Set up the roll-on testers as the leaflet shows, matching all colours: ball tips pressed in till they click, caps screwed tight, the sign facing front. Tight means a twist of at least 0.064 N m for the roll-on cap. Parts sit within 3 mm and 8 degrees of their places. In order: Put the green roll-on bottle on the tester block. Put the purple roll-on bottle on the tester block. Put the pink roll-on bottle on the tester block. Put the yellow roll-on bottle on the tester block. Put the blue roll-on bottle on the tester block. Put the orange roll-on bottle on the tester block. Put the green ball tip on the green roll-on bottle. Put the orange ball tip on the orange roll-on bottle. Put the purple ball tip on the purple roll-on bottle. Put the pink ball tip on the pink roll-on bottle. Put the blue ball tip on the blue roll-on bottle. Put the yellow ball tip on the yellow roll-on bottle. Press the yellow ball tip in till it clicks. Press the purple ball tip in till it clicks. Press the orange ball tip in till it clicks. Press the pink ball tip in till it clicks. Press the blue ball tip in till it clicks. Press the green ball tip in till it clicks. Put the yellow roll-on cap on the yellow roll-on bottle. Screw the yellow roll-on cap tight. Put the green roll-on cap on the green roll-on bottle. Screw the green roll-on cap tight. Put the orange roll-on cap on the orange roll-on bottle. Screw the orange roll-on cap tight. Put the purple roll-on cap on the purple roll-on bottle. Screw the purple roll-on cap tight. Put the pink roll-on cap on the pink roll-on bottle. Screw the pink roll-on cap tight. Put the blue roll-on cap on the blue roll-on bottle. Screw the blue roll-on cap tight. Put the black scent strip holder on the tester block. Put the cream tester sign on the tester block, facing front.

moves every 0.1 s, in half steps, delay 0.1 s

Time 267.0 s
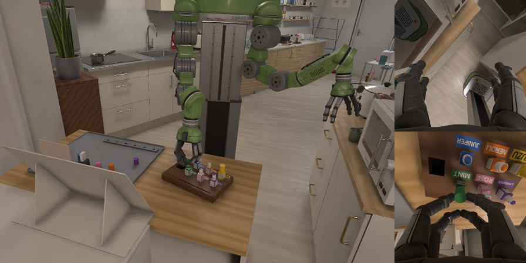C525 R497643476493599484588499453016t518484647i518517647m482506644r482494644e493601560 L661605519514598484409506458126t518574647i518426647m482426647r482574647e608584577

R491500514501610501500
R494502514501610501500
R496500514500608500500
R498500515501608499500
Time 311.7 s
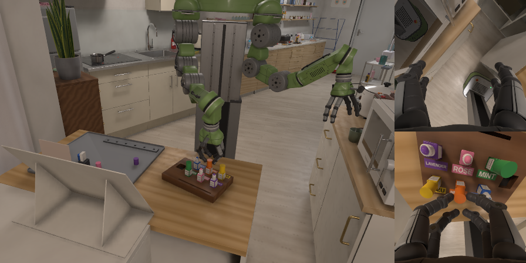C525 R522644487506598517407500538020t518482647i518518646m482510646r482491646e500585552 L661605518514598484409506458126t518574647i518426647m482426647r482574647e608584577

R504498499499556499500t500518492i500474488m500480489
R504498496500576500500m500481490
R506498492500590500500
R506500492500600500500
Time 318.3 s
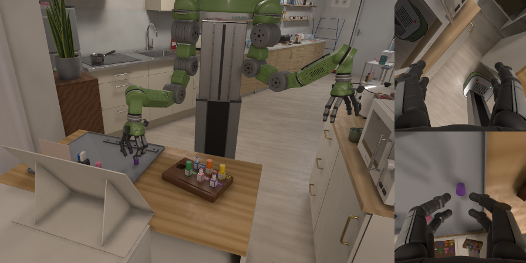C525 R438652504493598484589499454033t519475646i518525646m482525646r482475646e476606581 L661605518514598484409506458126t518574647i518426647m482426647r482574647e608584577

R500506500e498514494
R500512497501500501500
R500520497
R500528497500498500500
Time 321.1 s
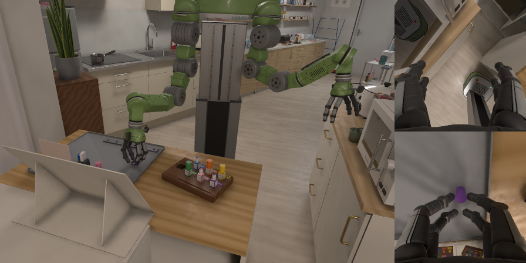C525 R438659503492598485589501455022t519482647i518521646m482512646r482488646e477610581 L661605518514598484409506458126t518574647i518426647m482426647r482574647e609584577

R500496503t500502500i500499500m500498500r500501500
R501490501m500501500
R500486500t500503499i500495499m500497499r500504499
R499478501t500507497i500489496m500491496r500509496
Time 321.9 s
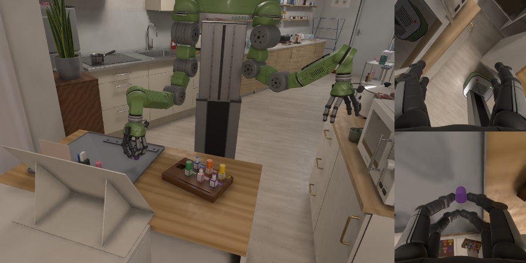C525 R438651503492598484589501455017t519485646i518519646m482506644r482494644e476608580 L661605518514598484409506458126t518574647i518426647m482426647r482574647e609584577

R499494501500498500500
hold
hold
hold
R501486501
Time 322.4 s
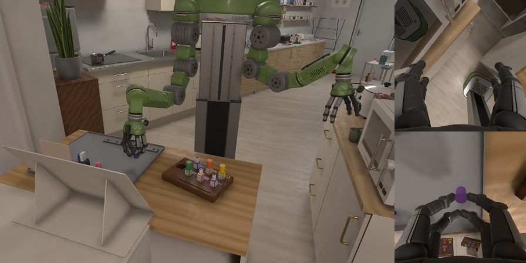C525 R438650503492598484590501456017t519485646i518519646m482506644r482494644e476608580 L661605518514598485409506458126t518574647i518426647m482426647r482574647e609584577

R503472500
R509450498503492500500
R520432490504478502500
R550432475510452505500
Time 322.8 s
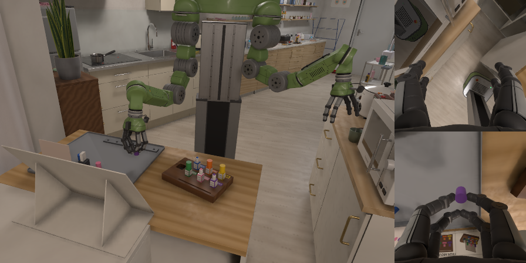C525 R439644502492599485591501458017t519485646i518519646m482506644r482494644e476606578 L661605518514598484409506458126t518574647i518426647m482426647r482574647e609584577

R576448462514426507500
R592472456514412507500
R599490458515406505500
R600498459514402504500
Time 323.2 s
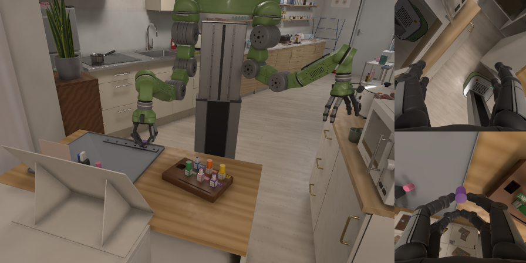C525 R454633495494599490600507507017t519485646i518519646m482506644r482494644e478598571 L661605519514598484409506458126t518574647i518426647m482426647r482574647e609584577

R599500461514400501500
R597502465513402499500
R594500467510402496500
R591498470509402495500
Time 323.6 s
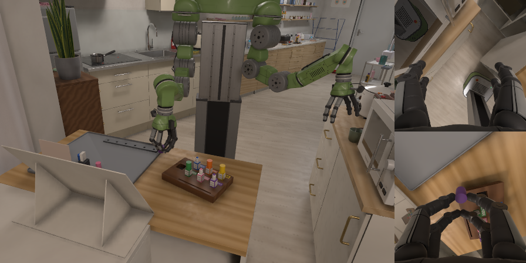C525 R476634486496600498568504573017t519485646i518519646m482506644r482494644e485591562 L661605518514598485409506458126t518574647i518426647m482426647r482574647e609584577

R590498469510402494500
R588498470509402492500
R584496471508402491500
R580496469508402488500
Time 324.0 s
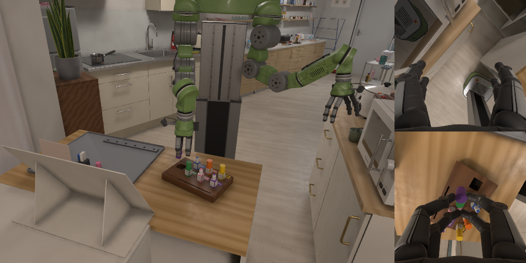C525 R496634479499600505500495600017t519485646i518519646m482506644r482494644e492583552 L661605518514598484409506458126t518574647i518426647m482426647r482574647e609584577

R578494468506402486500
R573496468505404485500
R570496467504408483500
R561496470503418482500e530458447 Le501498499
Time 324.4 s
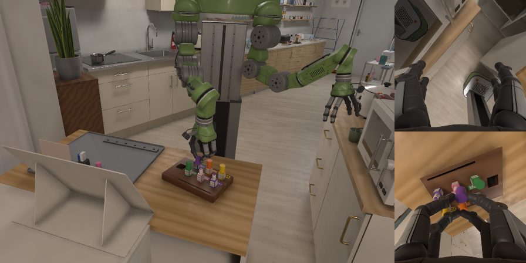C525 R514633472501599513431492572017t519485646i518519646m482506644r482494644e500572540 L661605518514598484409506458126t518574647i518426647m482426647r482574647e608584577

R547500475502432485500
R526508485499458490500
R509514492498482494500
R500514500
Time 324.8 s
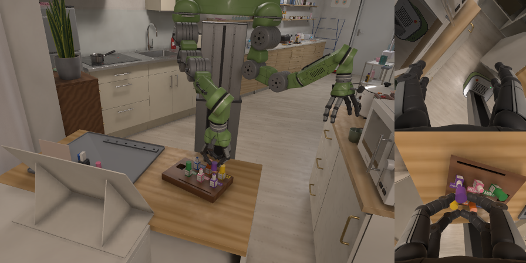C525 R526634466504598517405498530017t519485646i518519646m482506644r482494644e506563531 L662605518514598485409506458126t518574647i518426647m482426647r482574647e608584577

hold
R497498503499500499500
R497498503
hold
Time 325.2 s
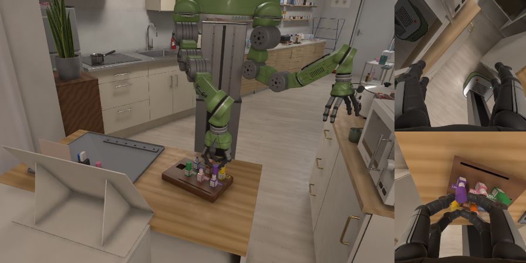C525 R526636466505598517404500528017t519485646i518519646m482506644r482494644e506564530 L661605519514598484409506458126t518574647i518426647m482426647r482574647e608584577

hold
hold
R496498504
hold
R496498504
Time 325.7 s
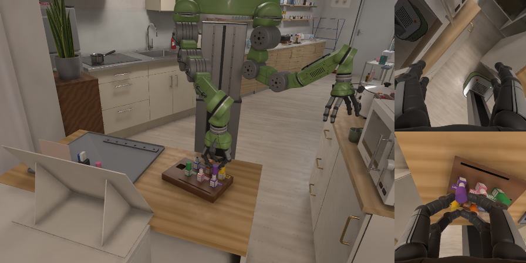C525 R526636466505598517404500528017t519485646i518519646m482506644r482494644e506564530 L661605518514598485409506458126t518574647i518426647m482426647r482574647e608584577

hold
hold
R497506505t500509497i500486496m500491496r500509496
R497512505t500510496i500485495m500490495r500510495
R498518507i500484495m500489495r500511495
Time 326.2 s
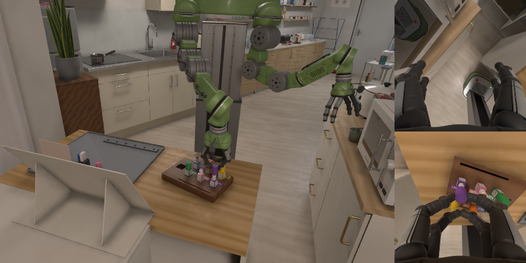C525 R526636466505598517404500528017t519485646i518519646m482506644r482494644e505564530 L661605518514598485409506458126t518574647i518426647m482426647r482574647e608584577

R497518505t500511496
R497518505
R497516505
R498512504
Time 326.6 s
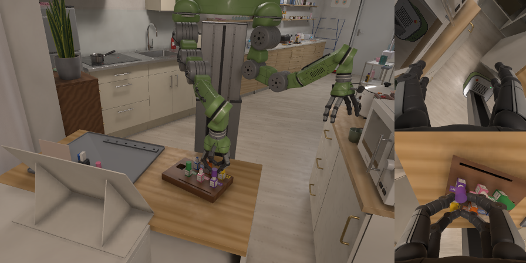C525 R525641466505598517404500528017t519485646i518518646m482506644r482494644e505566530 L661605518514598484409506458126t518574647i518426647m482426647r482574647e608584577

R498510504
R498504504500502500500
R498502504500508500500
R500502503500520500500
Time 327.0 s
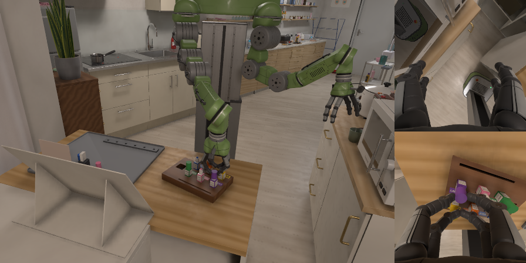C525 R526643466505598517404500528017t518485646i518518646m482506644r482494644e505567530 L661605519514598484409506458126t518574647i518426647m482426647r482574647e608584577

R501502501500534500500
R503502500500556500500
R504502499500576500500
R504502496499594499500
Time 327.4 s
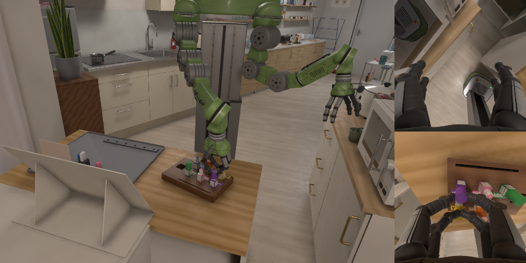C525 R527643466509599515415500552017t518485646i518518646m482506644r482494644e504570531 L661605518514598484409506458126t518574647i518426647m482426647r482574647e608584577

R503502492499606499500
R502502490501612499500
R501502489501614499500
R497502487500614500500
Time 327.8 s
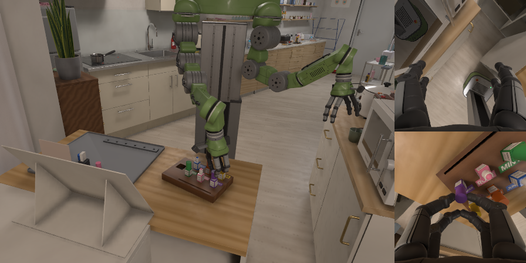C525 R528643463516599504474500597017t518485646i518518646m482506644r482494644e502579536 L661605519514598484409506458126t518574647i518426647m482426647r482574647e608584577

R492502488500612500500
R489502491500614500500
R488502492499614499500
R486502493499612499500
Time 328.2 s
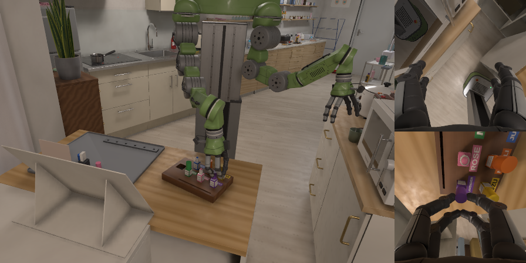C525 R527643459514599490556500583017t518485646i518518646m482506644r482494644e502586541 L662605519514598485409506458126t518574647i518426647m482426647r482574647e608584577

R483502496500612500500
R483502499500614500500
R483502502500614500500
R483502505499614501500
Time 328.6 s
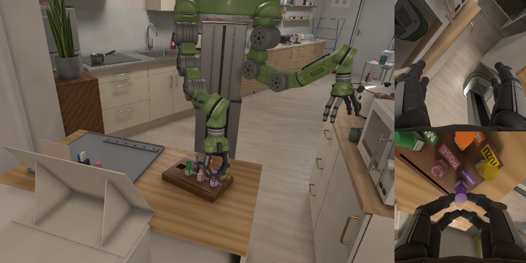C525 R524643458502598483599500513017t518485646i518518646m482506644r482494644e504589543 L661605519514598484409506458126t518574647i518426647m482426647r482574647e608584577

R484502509499614501500
R485502513500612500500
R486502515500612500500
R491502516501612501500
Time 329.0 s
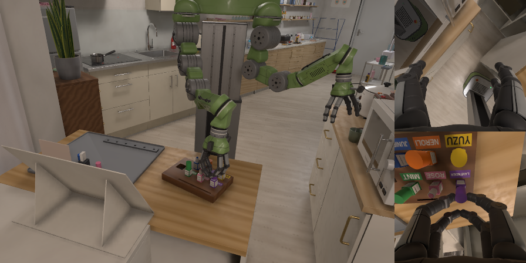C525 R521643459489598487575500434017t518485646i518518646m482506644r482494644e506588542 L662605519514598484409506458126t518574647i518426647m482426647r482574647e608584577

R493502517501608501500
R495502515500592500500
R498502513500570500500
R497502508500540500500
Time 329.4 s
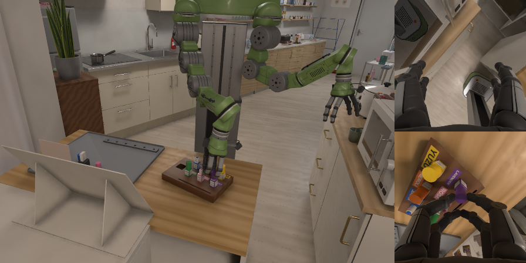C525 R519643462483598499506500400017t518485646i518518646m482506644r482494644e508583537 L662605518514598484409506458126t518574647i518426647m482426647r482574647e608584577

hold
hold
R497500503501496501500t500508497i500488495m500492496r500508496
R497500503501492501500t500503499i500496499m500497499r500503499
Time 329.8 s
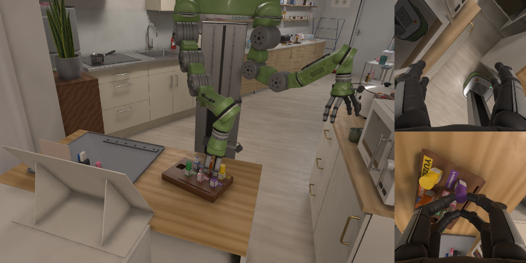C525 R519643463483599502488500401017t518485646i518518646m482506644r482494644e508581536 L661605519514598484409506458126t518574647i518426647m482426647r482574647e608584577

R497502503500490500500t500499500i500501500m500501500r500499500
R496502501500488500500t500499500i500501500m500501500r500499500
R496500501500478500500t500498500i500502500m500502500r500498500
R496498498500464500500t500498500i500502500m500502500r500498500
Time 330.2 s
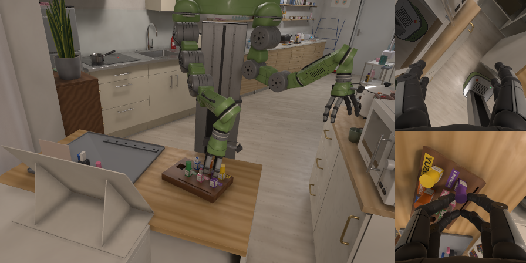C525 R519644463482598502494501400020t518484646i518520646m482507645r482493645e508582536 L662605518514598484409506458126t518574647i518426647m482426647r482574647e608584577

R499498496499444499500t500494500i500506500m500508500r500492500
R501496492499424499500t500494500i500506500m500513501r500487501
R502498493500406500500i500504500m500513501r500488501
R505498490500396500500i500500501m500509501r500491501
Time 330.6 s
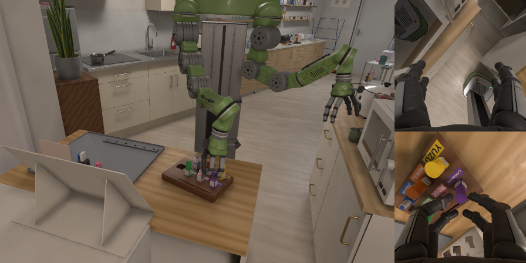C525 R519644461484598494535500406030t518478646i518525646m482514645r482486645e508585539 L661605518514598485409506458126t518574647i518426647m482426647r482574647e608584577

R506498492500392500500i500497500m500505501r500495501
R509498492500392500500
R509500495500392500500i500498500
R511498498499390499500
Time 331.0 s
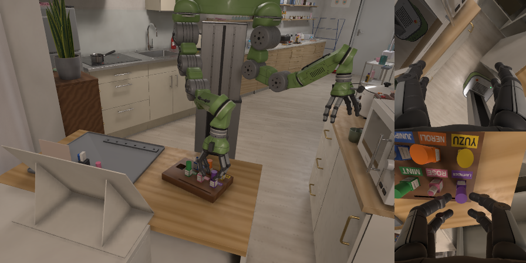C525 R522643459492598484592501460031t518477646i518524646m482523646r482477646e506589543 L661605519514598485409506458126t518574647i518426647m482426647r482574647e608584577

R513498502499390499500
R512498505500390500500
R511498506500392500500
R509498510500392500500
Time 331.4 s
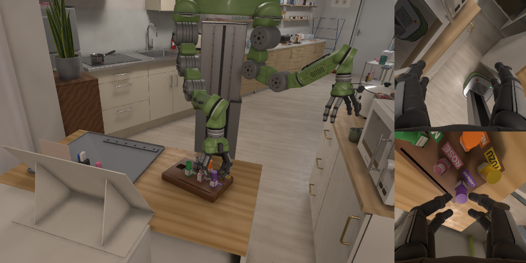C525 R525643458507599484591501541030t518477646i518523647m482523646r482477646e503589543 L661605518514598484409506458126t518574647i518426647m482426647r482574647e608584577

R508498512501390499500
R506496513501390499500
R503498516500390500500
R500498518499390499500
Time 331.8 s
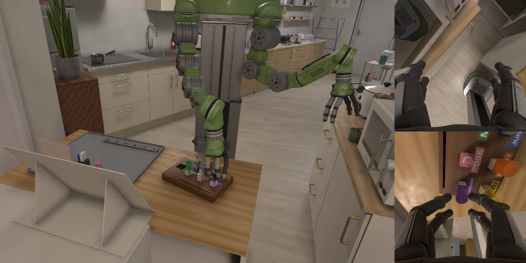C525 R528643460516599495531500595030t518477646i518523647m482523646r482477646e502584539 L661605518514598484409506458126t518574647i518426647m482426647r482574647e608584577

R497496518499390499500
R495496518500390500500
R492498518500390500500
R489498515500394500500
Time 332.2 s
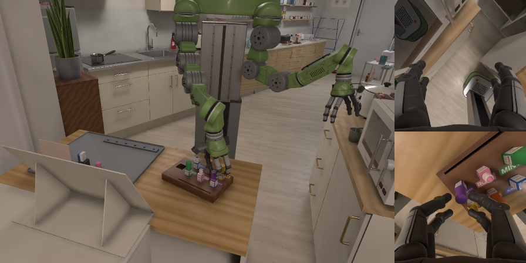C525 R527643464515599508450500587030t518477646i518523647m482523646r482477646e503577535 L661605518514598484409506458126t518574647i518426647m482426647r482574647e608584577

R488496511500414500500
R491496508500438500500
R493498507500466500500
hold
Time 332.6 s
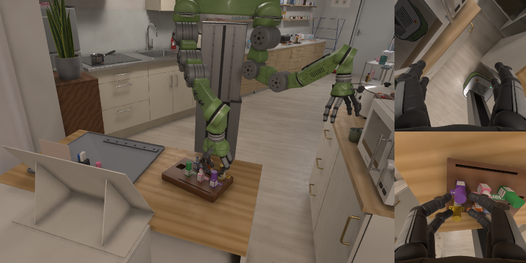C525 R525643466507598516408500539030t518477646i518523647m482523646r482477646e505569531 L662605518514598484409506458126t518574647i518426647m482426647r482574647e608584577

hold
R498498504
hold
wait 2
R500498506
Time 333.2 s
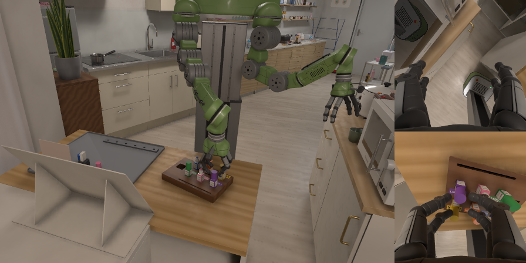C525 R525643466506598517406500535030t518477646i518523647m482523646r482477646e505569531 L661605518514598485409506458126t518574647i518426647m482426647r482574647e608584577

hold
R498498504
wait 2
Rt500504500i500495500m500496500r500505500
hold
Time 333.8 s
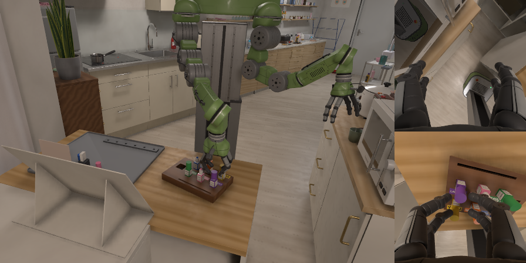C525 R526643466506598516406500535030t518477646i518523647m482523646r482477646e505569531 L661605518514598484409506458126t518574647i518426647m482426647r482574647e608584577

Rt500504500i500495500m500496500
Rt500504500i500495500m500496500r500505500
Rt500504500i500495500m500496500r500505500
Rt500499500i500499500m500496500
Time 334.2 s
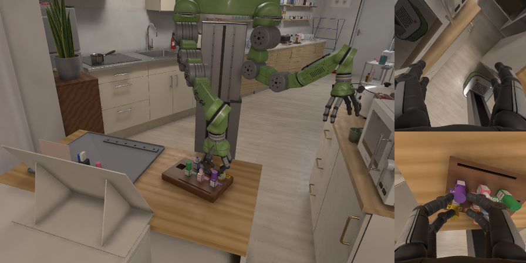C525 R526643466506598516406500535020t518481646i518518647m482519646r482482646e505569531 L661605518514598484409506458126t518574647i518426647m482426647r482574647e608584577

Rt500499500m500496500r500505500
Rm500496500r500505500
Rm500496500
Rm500496500r500503500
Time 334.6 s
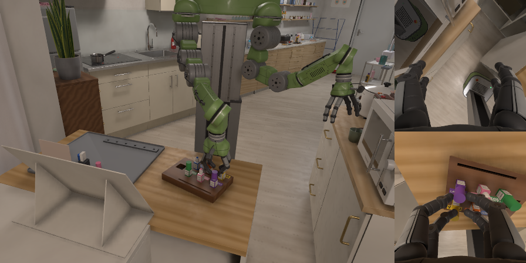C525 R526643466506598516406500535021t518481647i518518647m482514646r482488647e505569531 L661605518514598484409506458126t518574647i518426647m482426647r482574647e608584577

R498498504500508500500t500504499i500494498m500497499r500504499
R500498503500522500500t500509497i500487495m500491496r500510495
R501498499500544500500t500513495i500481492m500485493r500515492
R503498497500566500500r500513493
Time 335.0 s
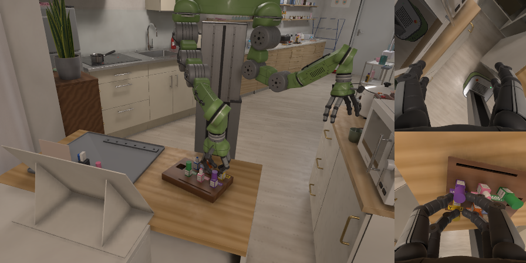C525 R526643466507598516409500542018t518482646i518516646m482509645r482493645e505570531 L661605518514598484409506458126t518574647i518426647m482426647r482574647e608584577

R504498496500584500500t500513495i500481492m500488494
R506498495499598499500
R506498492499606499500
R502500490500608500500r500512495
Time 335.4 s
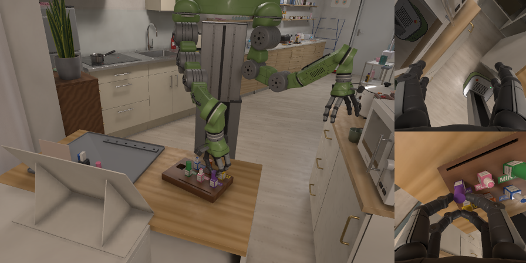C525 R528643464515598509449500586017t518483646i518516646m482507644r482495644e503577535 L661605518514598485409506458126t518574647i518426647m482426647r482574647e608584577

R498500489500608500500
R498500489500608500500
R495498488500608500500
R491498490500610500500
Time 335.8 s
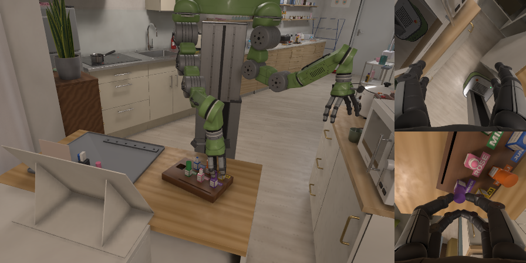C525 R528643461517598495528500596016t518483646i518516646m482507644r482495644e502585540 L661605519514598485409506458126t518574647i518426647m482426647r482574647e608584577

R488498492500610500500
R485500495500608500500
R485500498500608500500
R486498499500608500500
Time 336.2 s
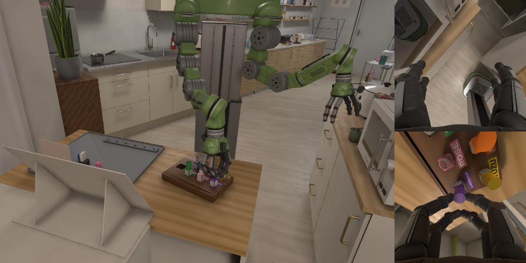C525 R526643458508598485590500544016t518483646i518516646m482507644r482496644e503590543 L661605518514598485409506458126t518574647i518426647m482426647r482574647e608584577

R486498502500610500500
R483498505500610500500
R484498509500608500500
R487498512500608500500
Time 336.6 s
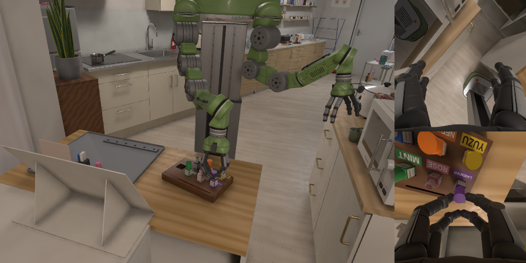C525 R522643458494599484593500464016t518483646i518516646m482507644r482496644e505589543 L661605518514598485409506458126t518574647i518426647m482426647r482574647e608584577

R489498512500610500500
R491498514501608501500
R492498515501598501500
R496498514500580500500
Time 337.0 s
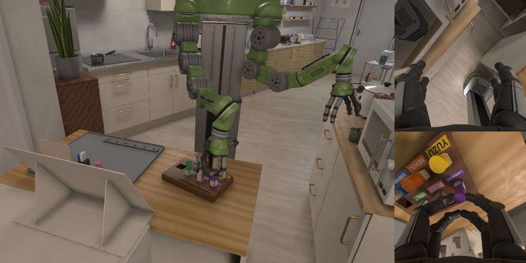C525 R520644461484598494537500407016t518483646i518516646m482507644r482496644e508585539 L661605518514598484409506458126t518574647i518426647m482426647r482574647e608584577

R498498510499554499500
R497498505500524500500
R497498505500506500500
hold
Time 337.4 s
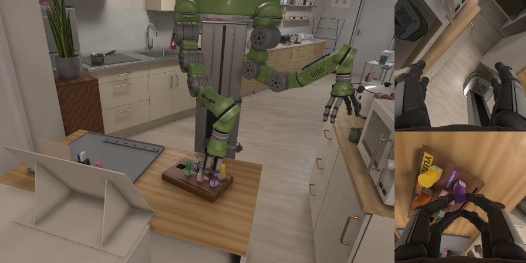C525 R519644462482598501496500400016t518483646i518516646m482507644r482496644e508581536 L661605518514598484409506458126t518574647i518426647m482426647r482574647e608584577

hold
hold
R499496501500496500500t500507498i500490497m500494498r500506497
R499496501500492500500t500499500i500499500m500499500r500501500
